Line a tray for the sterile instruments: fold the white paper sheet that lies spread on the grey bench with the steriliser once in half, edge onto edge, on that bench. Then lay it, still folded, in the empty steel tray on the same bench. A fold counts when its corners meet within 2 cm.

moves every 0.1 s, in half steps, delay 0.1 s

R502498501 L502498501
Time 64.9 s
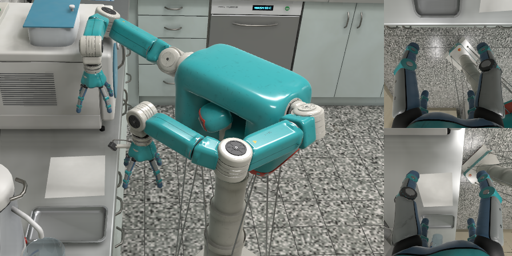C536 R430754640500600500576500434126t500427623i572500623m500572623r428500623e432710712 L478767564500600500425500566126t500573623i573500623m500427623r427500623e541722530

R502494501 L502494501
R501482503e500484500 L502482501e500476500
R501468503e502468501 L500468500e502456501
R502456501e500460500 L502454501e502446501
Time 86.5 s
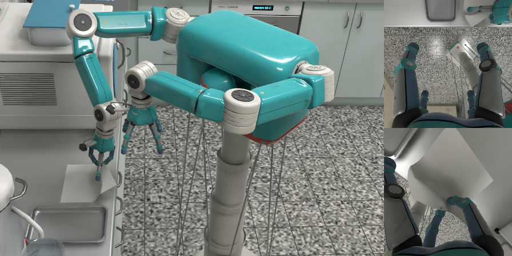C536 R437794606483599499493500600126t500402606i506500622m500599606r493500622e423685648 L478734564500600500425500566126t500573623i573500623m500427623r427500623e542683530

hold
hold
hold
hold
hold
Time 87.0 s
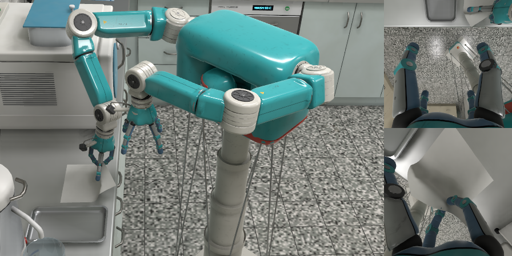C536 R437794606483599499493500600126t500402606i506500622m500599606r493500622e423685648 L478734564500600500425500566126t500573623i573500623m500427623r427500623e542683530

hold
hold
hold
hold
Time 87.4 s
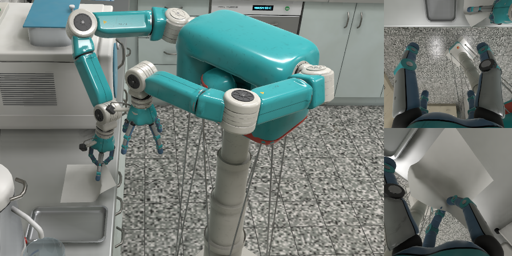C536 R437794606483599499493500600126t500402606i506500622m500599606r493500622e423685648 L478734564500600500425500566126t500573623i573500623m500427623r427500623e542683530

hold
hold
hold
hold
hold
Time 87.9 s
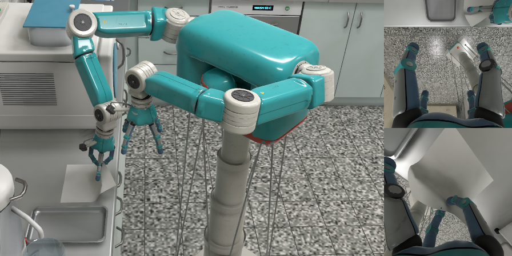C536 R437794606483599499493500600126t500402606i506500622m500599606r493500622e423685648 L478734564500600500425500566126t500573623i573500623m500427623r427500623e542683530

hold
hold
hold
hold
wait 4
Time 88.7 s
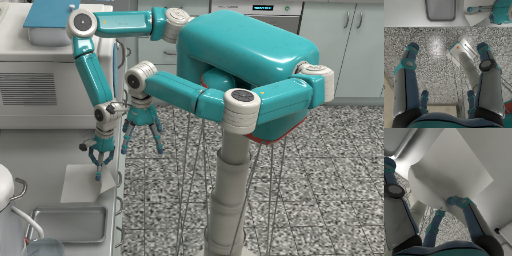C536 R437794606483599499493500600126t500402606i506500622m500599606r493500622e423685648 L478734564500600500425500566126t500573623i573500623m500427623r427500623e542683530

hold
hold
hold
hold
hold
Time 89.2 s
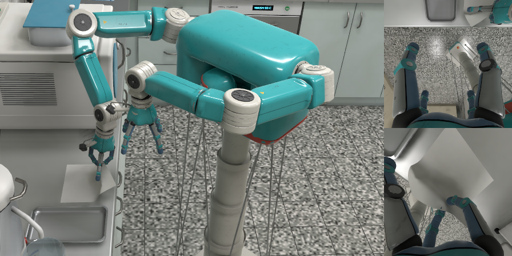C536 R437794606483599499493500600126t500402606i506500622m500599606r493500622e423685648 L478734564500600500425500566126t500573623i573500623m500427623r427500623e542683530

hold
hold
hold
hold
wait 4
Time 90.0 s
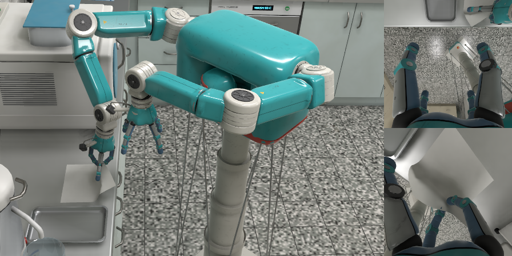C536 R437794606483599499493500600126t500402606i506500622m500599606r493500622e423685648 L478734564500600500425500566126t500573623i573500623m500427623r427500623e542683530

hold
hold
hold
hold
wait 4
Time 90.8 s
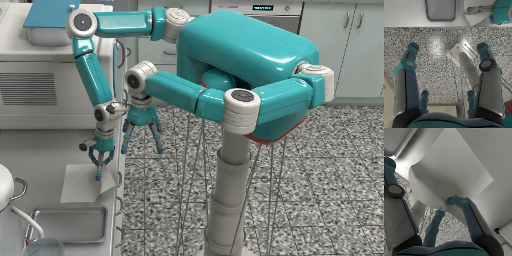C536 R437794606483599499493500600126t500402606i506500622m500599606r493500622e423685648 L478734564500600500425500566126t500573623i573500623m500427623r427500623e542683530

hold
hold
hold
hold
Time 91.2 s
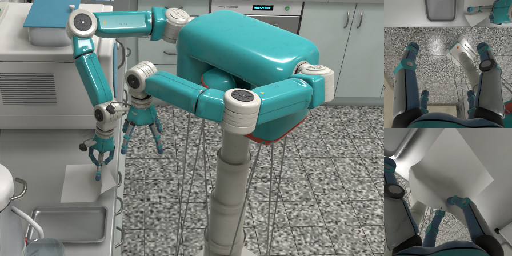C536 R437794606483599499493500600126t500402606i506500622m500599606r493500622e423685648 L478734564500600500425500566126t500573623i573500623m500427623r427500623e542683530

hold
hold
hold
hold
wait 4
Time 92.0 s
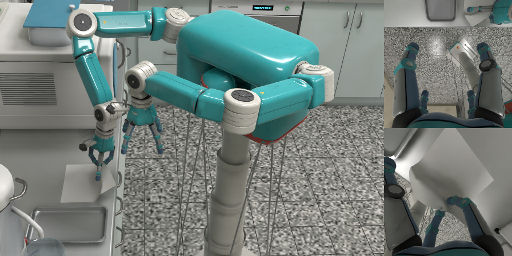C536 R437794606483599499493500600126t500402606i506500622m500599606r493500622e423685648 L478734564500600500425500566126t500573623i573500623m500427623r427500623e542683530

hold
hold
hold
hold
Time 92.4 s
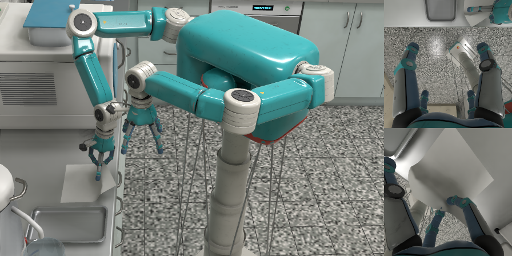C536 R437794606483599499493500600126t500402606i506500622m500599606r493500622e423685648 L478734564500600500425500566126t500573623i573500623m500427623r427500623e542683530

hold
hold
hold
hold
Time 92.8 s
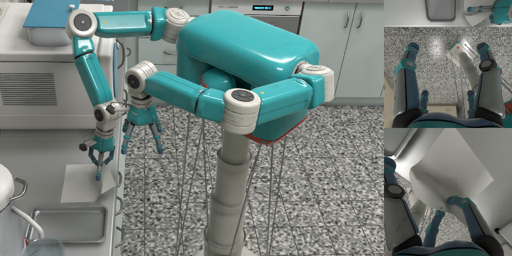C536 R437794606483599499493500600126t500402606i506500622m500599606r493500622e423685648 L478734564500600500425500566126t500573623i573500623m500427623r427500623e542683530

hold
hold
hold
hold
hold
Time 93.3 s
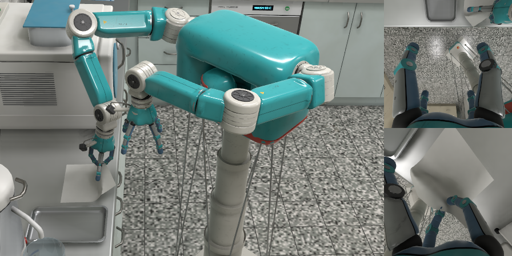C536 R437794606483599499493500600126t500402606i506500622m500599606r493500622e423685648 L478734564500600500425500566126t500573623i573500623m500427623r427500623e542683530

hold
hold
hold
hold
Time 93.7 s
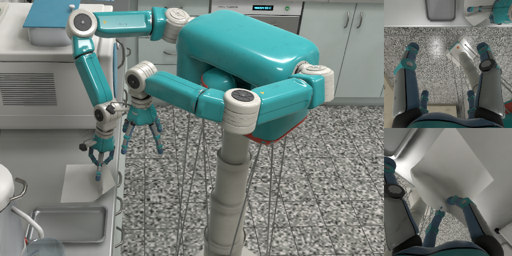C536 R437794606483599499493500600126t500402606i506500622m500599606r493500622e423685648 L478734564500600500425500566126t500573623i573500623m500427623r427500623e542683530

hold
hold
hold
hold
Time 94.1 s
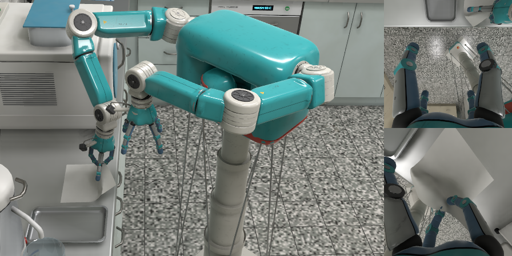C536 R437794606483599499493500600126t500402606i506500622m500599606r493500622e423685648 L478734564500600500425500566126t500573623i573500623m500427623r427500623e542683530

hold
hold
hold
hold
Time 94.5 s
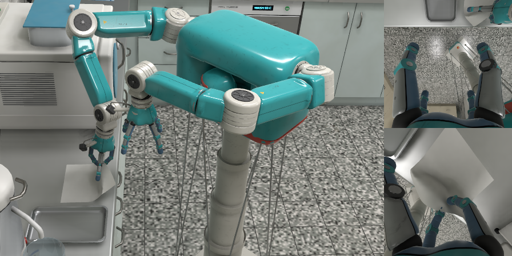C536 R437794606483599499493500600126t500402606i506500622m500599606r493500622e423685648 L478734564500600500425500566126t500573623i573500623m500427623r427500623e542683530

hold
hold
hold
hold
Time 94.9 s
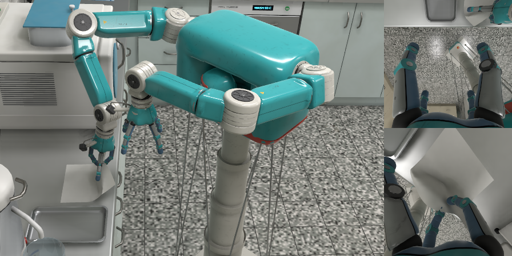C536 R437794606483599499493500600126t500402606i506500622m500599606r493500622e423685648 L478734564500600500425500566126t500573623i573500623m500427623r427500623e542683530

hold
hold
hold
hold
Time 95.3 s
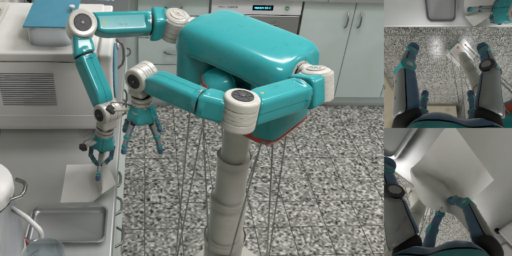C536 R437794606483599499493500600126t500402606i506500622m500599606r493500622e423685648 L478734564500600500425500566126t500573623i573500623m500427623r427500623e542683530

hold
hold
hold
hold
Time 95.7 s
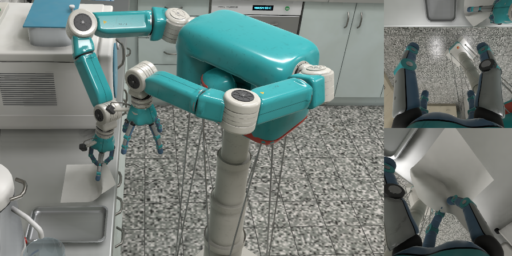C536 R437794606483599499493500600126t500402606i506500622m500599606r493500622e423685648 L478734564500600500425500566126t500573623i573500623m500427623r427500623e542683530

hold
hold
hold
hold
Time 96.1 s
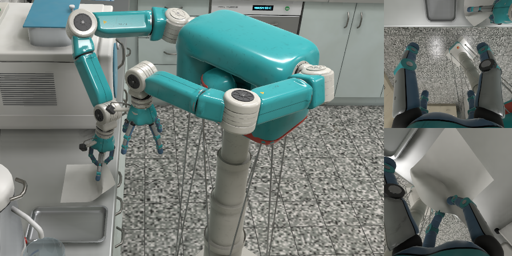C536 R437794606483599499493500600126t500402606i506500622m500599606r493500622e423685648 L478734564500600500425500566126t500573623i573500623m500427623r427500623e542683530

R489498491500500494500
R474500480501500487500
R457508473501500483500
R448516474500500480500
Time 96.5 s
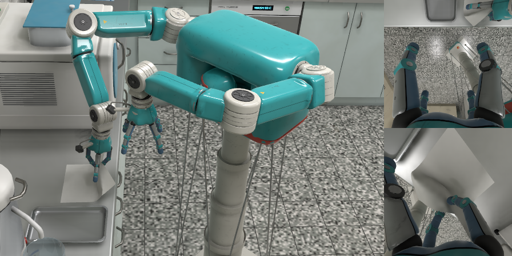C536 R433794603489599500493499600126t500402606i506500622m500599606r493500622e422686648 L478734564500600500425500566126t500573623i573500623m500427623r427500623e542683530

R443524481500500478500
R442530489501500477500
R444534500499498476500
R445534507499498476500
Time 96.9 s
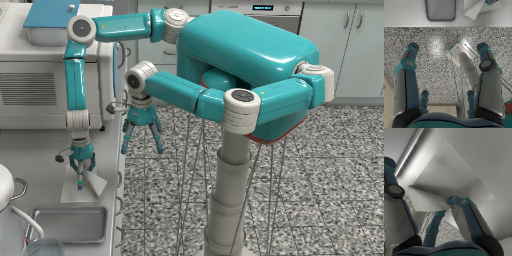C536 R420801600505600501493500600126t500402606i506500622m500599606r493500622e422697651 L478734564500600500425500566126t500573623i573500623m500427623r427500623e542683530

R451532514502500475500
R459528515502500475500
R466520514501498477500
R475514513500498480500
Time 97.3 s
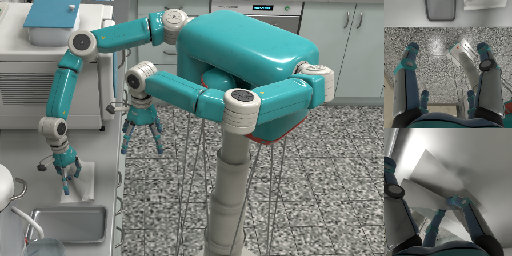C536 R411808603524597502493499600126t500402606i506500622m500599606r493500622e423710651 L478734564500600500425500566126t500573623i573500623m500427623r427500623e542683530

R488508508498500488500
hold
hold
hold
